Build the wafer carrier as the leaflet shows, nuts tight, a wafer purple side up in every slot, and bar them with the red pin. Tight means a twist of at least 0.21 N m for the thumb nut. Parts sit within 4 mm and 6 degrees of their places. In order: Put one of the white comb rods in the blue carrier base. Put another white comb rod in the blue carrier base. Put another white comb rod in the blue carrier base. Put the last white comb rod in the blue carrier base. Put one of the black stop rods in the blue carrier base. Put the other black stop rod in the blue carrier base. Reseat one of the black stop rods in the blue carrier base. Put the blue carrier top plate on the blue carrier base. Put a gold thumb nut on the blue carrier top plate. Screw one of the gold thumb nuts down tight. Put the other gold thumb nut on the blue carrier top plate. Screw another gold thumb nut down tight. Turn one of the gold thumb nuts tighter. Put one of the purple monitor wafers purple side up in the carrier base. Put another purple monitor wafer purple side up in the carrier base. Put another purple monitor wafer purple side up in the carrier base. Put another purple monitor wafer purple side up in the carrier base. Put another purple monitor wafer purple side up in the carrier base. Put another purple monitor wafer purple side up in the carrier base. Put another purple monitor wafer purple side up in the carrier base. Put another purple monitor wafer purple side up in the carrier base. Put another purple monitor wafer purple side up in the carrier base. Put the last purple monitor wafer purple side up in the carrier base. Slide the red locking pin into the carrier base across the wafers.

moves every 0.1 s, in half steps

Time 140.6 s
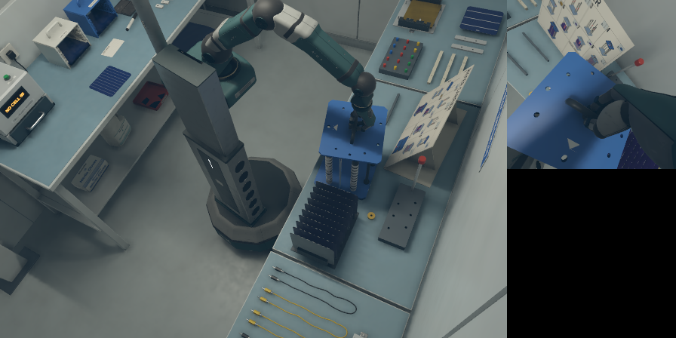C558 R536814476445580523574560469000t516547621i524556624m506552623e475711509

R497492503t501511495i499493498m500492496
R496496504t501512495m499492496
R496496507
R495496509m499491496
R496498507500502500500
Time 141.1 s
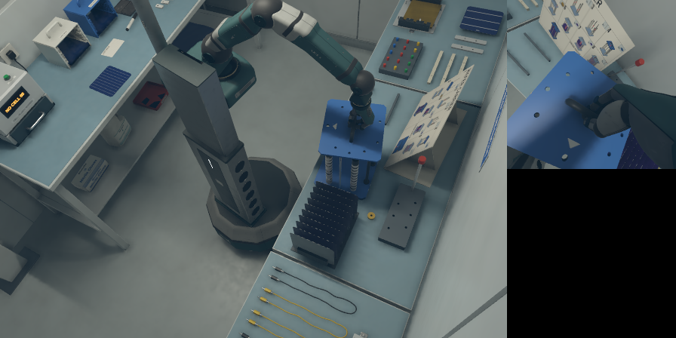C558 R535813477445580523574560469000t516547621i524556625m506551623e475710510

R496500504t501513494
R497504503
R499506501i498493498m498491495
R499508501t501513494m498490495
R500508500
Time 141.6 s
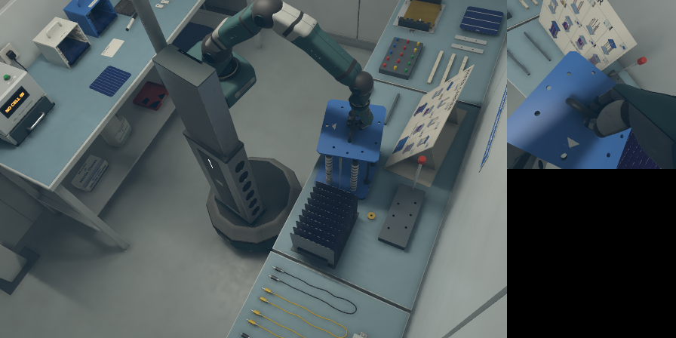C558 R534815478445580523574560469000t517547621i524556625m506550624e475710510

R500508500
R500510500t502514494
R500496500m500493496
Rt501512494i498492497
Rt501512494m500494496
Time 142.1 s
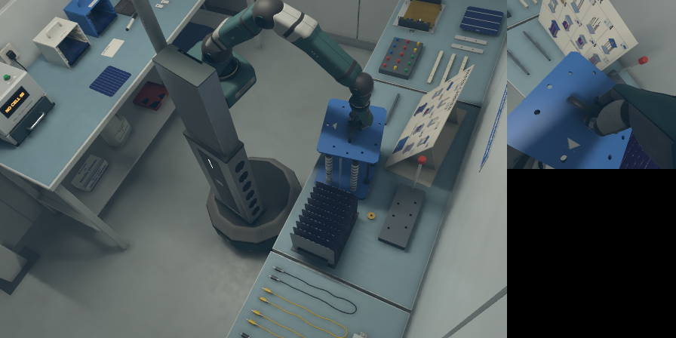C558 R534816478445580523574560469000t517549621i524556625m506548623e475710509

Ri498491497m499493496
hold
hold
hold
R499494501
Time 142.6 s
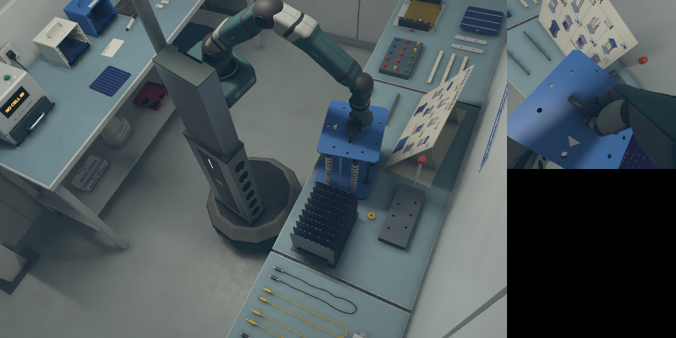C558 R534816478445580524573560469000t517550621i524556625m505547622e475710509

R499492501
hold
R499494499500502500500
hold
R496496499499504499500
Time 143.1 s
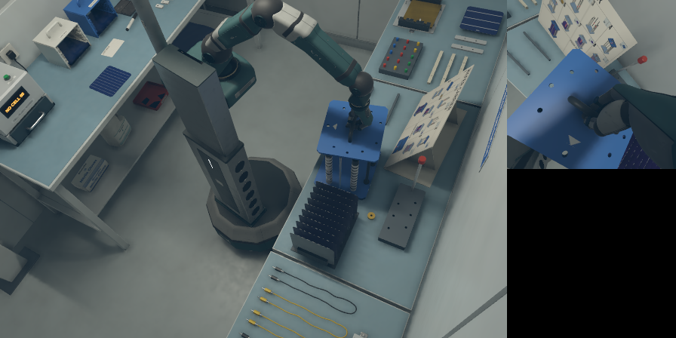C558 R534815478445580524573560468000t517550621i524556625m505547622e475710509

R496496502499504499500
R496496502
R497496500500504500500
R497496497
R497496497500504500500
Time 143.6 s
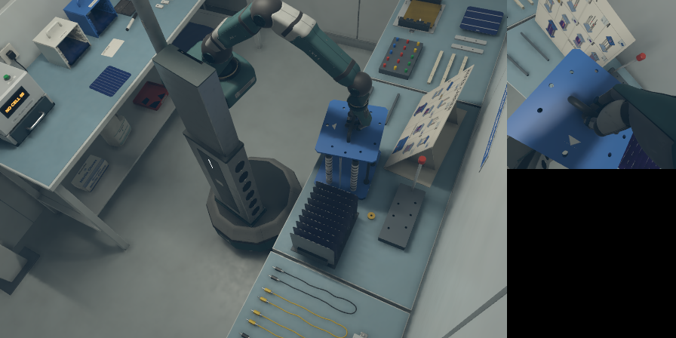C558 R533815478445580526572560466000t517550621i524556625m505547622e474709509

R497496500
R497496500499504499500
R497496500
R496496499499504499500i498492497
hold
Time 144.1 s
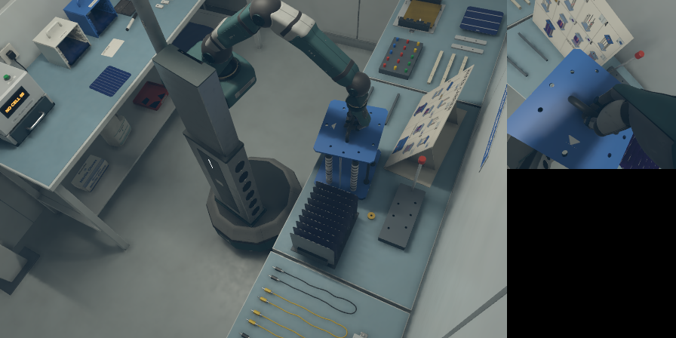C558 R532815478447580527571560464000t517550621i524556625m505547622e473709510

R497498500500502500500
R499502501500502500500
R500506500
R500506500
R499508499
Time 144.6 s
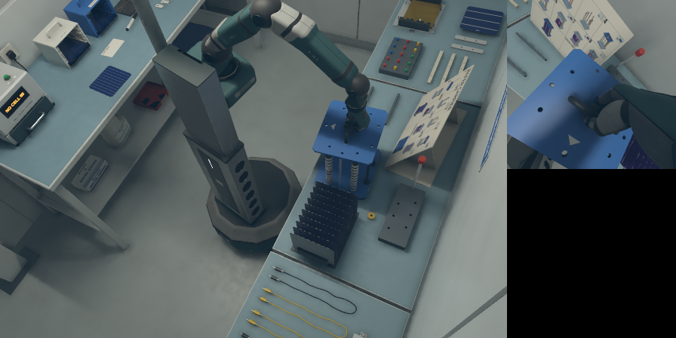C558 R532817478447580528571560463000t517550621i524556625m505547622e474709509

R500508500
R500508500
R500510500
R499510499
R500496500i498490497m500496498
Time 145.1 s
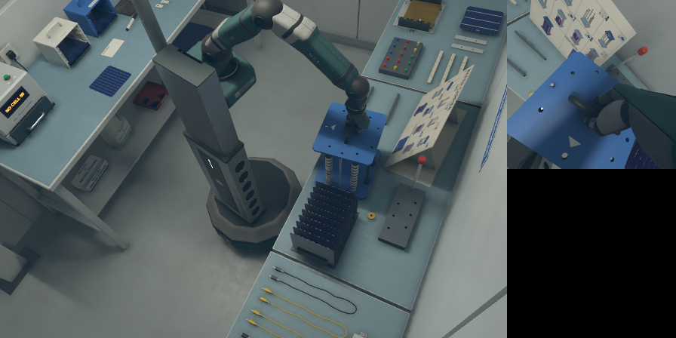C558 R532820478447580528571560463000t517550621i525556625m505546621e475710509

R500492500i497488495
hold
Rm500496498
hold
Ri497489496
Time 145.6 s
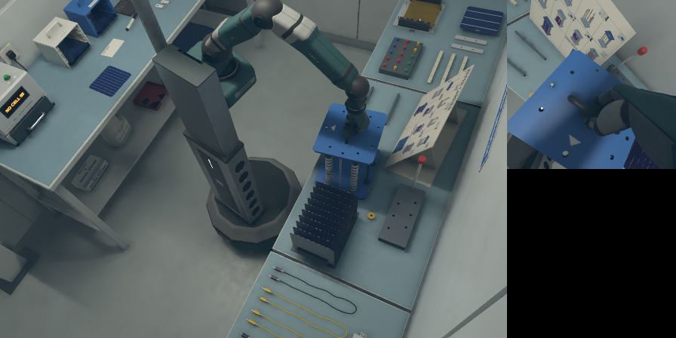C558 R532819478447580528571560463000t517550621i525555625m506546622e475710509

hold
hold
R497496500m499495497
R497496500500502500500
hold
